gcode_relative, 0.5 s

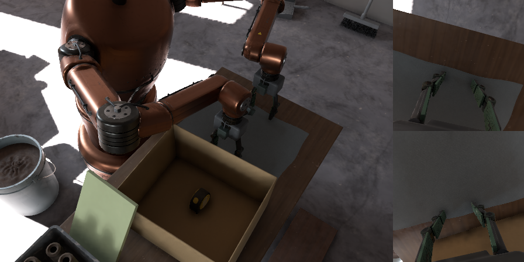R 661 -88 30, 0 -9 -100, 100 -2 0, 77. L 664 164 29, 0 1 -100, 100 -2 0, 76. Camera 978 -691 1052, -35 48 -80, 80 60 1

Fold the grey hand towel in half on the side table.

T1 G91 G1 X-0.4 Y-0.3 Z-6.7
T2 G91 G1 X-0.1 Y0.8 Z-6.8
